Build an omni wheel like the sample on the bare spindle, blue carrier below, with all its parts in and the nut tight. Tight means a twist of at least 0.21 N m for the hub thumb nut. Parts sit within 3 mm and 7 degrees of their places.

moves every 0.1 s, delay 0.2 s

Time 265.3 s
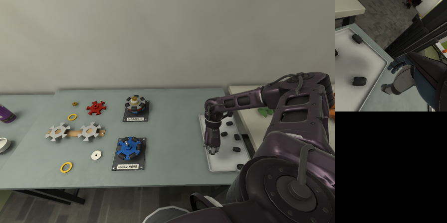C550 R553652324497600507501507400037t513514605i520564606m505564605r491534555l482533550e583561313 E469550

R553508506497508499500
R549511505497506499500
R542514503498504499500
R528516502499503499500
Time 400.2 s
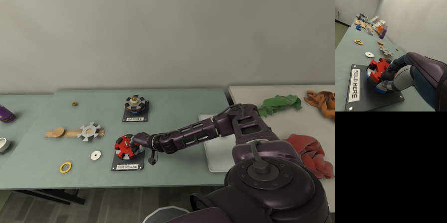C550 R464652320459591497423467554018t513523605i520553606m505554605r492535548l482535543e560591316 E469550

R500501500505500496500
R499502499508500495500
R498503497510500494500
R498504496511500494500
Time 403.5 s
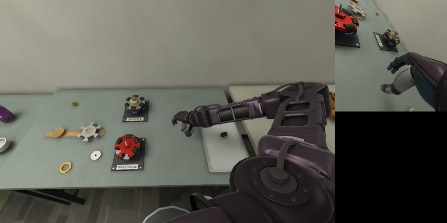C550 R517647347494600504435493576036t513515605i520564606m505564605r492534555l482533550e585566310 E469550

R555507508493512493500
R556509506493511494500
R556510504493510495500
R556510501493509496500
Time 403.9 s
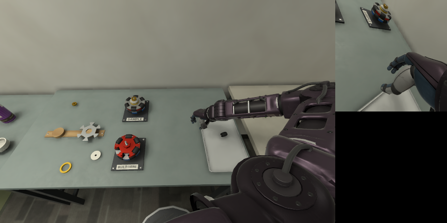C550 R540649351503600493449508586036t513515605i520564606m505564605r492534555l482533550e591561304 E469550

R553511497494508496500
R551513495495507497500
R545515494496505497500
R531517494498503498500
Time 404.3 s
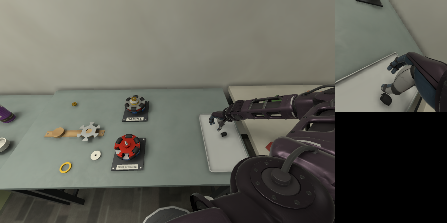C550 R564654351507598483461519590036t513515605i520564606m505564605r492534555l482533550e595559300 E469550

R516516496
R506510498500501499500
R501504499
hold
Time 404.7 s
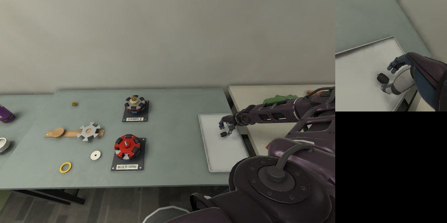C550 R576661350508598480465522591036t513515605i520564606m505564605r492534555l482533550e595560300 E469550

hold
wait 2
R497499499
R496499498
hold
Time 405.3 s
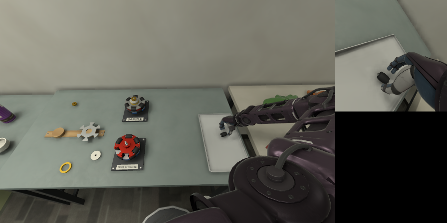C550 R576661350509598480465522591036t513515605i520564606m505564605r492534555l482533550e595560300 E469550

hold
hold
R499507500499499500500
R500514500
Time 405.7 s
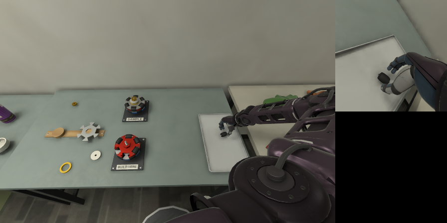C550 R576661349509598480465522591036t513515605i520564606m505564605r492534555l482533550e595560300 E469550

R500515500
R499511499
R498507499
R498504499
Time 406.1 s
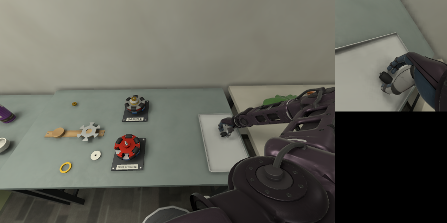C550 R576666350509597479465523591036t513515605i520564606m505564605r492534555l482533550e593563302 E469550

hold
hold
hold
hold
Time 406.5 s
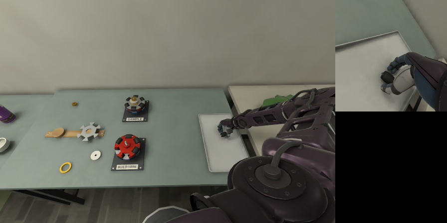C550 R576668350509597479465523591036t513515605i520563606m505564605r492534555l482533550e591564303 E469550

Rt500505500i500494500m500495500
hold
Rt500505500i500494500m500495500
Rt500505500i500493500m500495500
Rt500504500i500494500m500495500
Rt500505500i500493500m500495500
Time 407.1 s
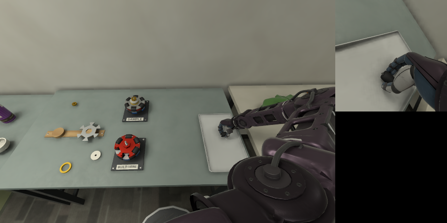C550 R576668350509597479465523591026t513520605i520557606m505559605r492534555l482533550e591564303 E469550

Rt500500499i499498499m500495500
Rt500502499i499496499m500499499
Rt501509498i499495498m500498498r500500499
Rt501516497i499493498m500496498r500500497l500500498
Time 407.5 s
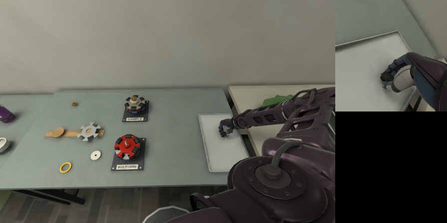C550 R576668350509597479465523591021t513521605i521553606m505554606r492534555l482533550e591564303 E469550

Rt502518495i499491497m500494498
R498498498l501500498
R498493498m500493497r500500498l501501498
R498487499i498490497r500500498
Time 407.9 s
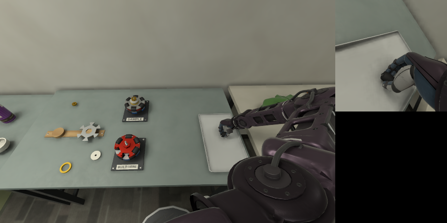C550 R576668350509597479465523591019t512522605i520553606m505554605r492534553l482533548e591564303 E469550

R498485499r500500498l500500498
R498487499
R498491499t502516496r500500498l500500498
hold
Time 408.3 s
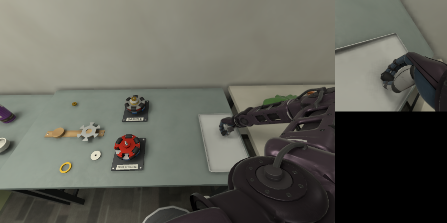C550 R576664350509597479465523591018t512522604i521552606m506554605r492534551l483534546e593562301 E469550

hold
Ri498491497m499494498r499501498l500501498
hold
hold
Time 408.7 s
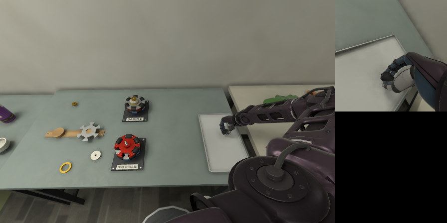C550 R576662350509597479465523591018t512522605i521552606m506553605r492534549l482534545e594561300 E469550

hold
hold
R488493502500495500500r500501499l500501500
R475485504500490499500
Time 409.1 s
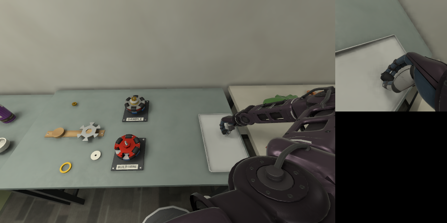C550 R576662350509597479465523591018t512522605i520552606m505553605r491535548l482534543e594561300 E469550

R460481506500488498500
R451481506500487498500
R445480505500486498500
R445481502500485498500
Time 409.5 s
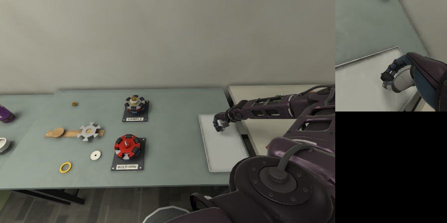C550 R564656352513597481453523585018t512522605i520552606m505553605r491536547l482535543e594560301 E469550

R444483501501484498500
R442484500501483498500e481501521
R442484497500482498500e478501522
R442483496501481498500e476501522
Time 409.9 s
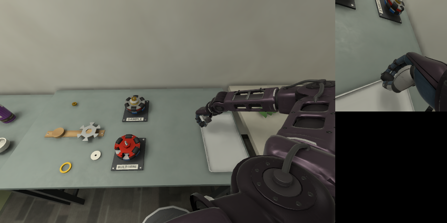C550 R541649353520597485436524572018t512522605i520552606m505553605r491536547l482535543e589561306 E469550

R444485492501481498500
R444486491501481498500
R443487489501481498500
R443487488502481498500
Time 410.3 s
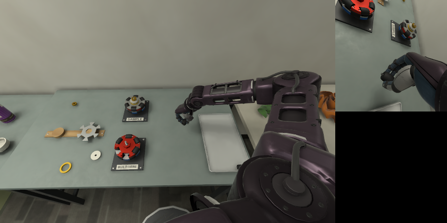C550 R514641351527596494417526549018t512522605i520552606m505553605r491536547l482535543e576562318 E469550

R444488486502480498500
R445490485502480498500
R446491482502481499500e458497516
R447492479503481499500
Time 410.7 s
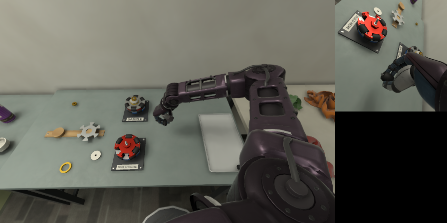C550 R494637346530595504408528528018t512522605i520552606m505553605r491536547l482535543e564563324 E469550

R447493476503481499500
R448494474502482499500
R450497472502483499500
R453501471502483499500
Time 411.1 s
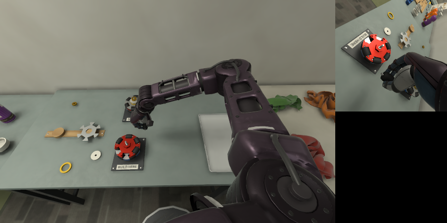C550 R472634338530594516405530502018t512522605i520552606m505553605r491536547l482535543e545562330 E469550

R454508469502484500500e452507497
R455515469502485500500e454509494
R463524473503486500500
R472530478502487501500
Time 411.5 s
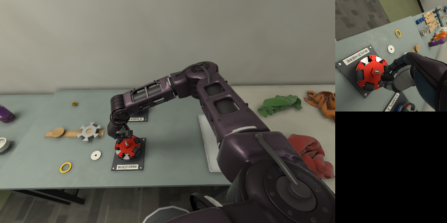C550 R451636326526593525407531480018t512522605i520552606m505553605r491536547l482535543e525565330 E469550

R485529486502489501500
R494525492501491500500
R499514496501495500500
R500505498
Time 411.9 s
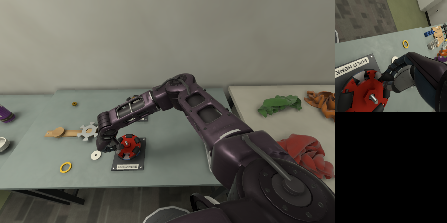C550 R442648319521592532412532465018t512522605i520552606m505553605r491536547l482535543e512572326 E469550

hold
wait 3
R501499499
R502499499
hold
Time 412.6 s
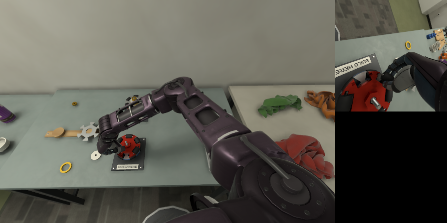C550 R441650318520592533413532462018t512522605i520552606m505553605r491536547l482535543e511574326 E469550

R500500499
hold
hold
R500503499500498500500
R501506500501497500500
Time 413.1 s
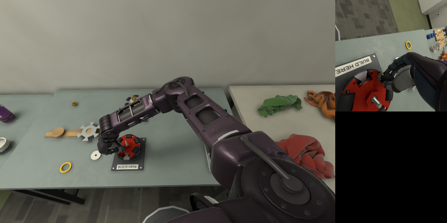C550 R442650318520592533413532462018t512522605i520552606m505553605r491536547l482535543e511574326 E469550

R500506500
R499504499500499500500
R500503497498500499500
R501502496497500498500
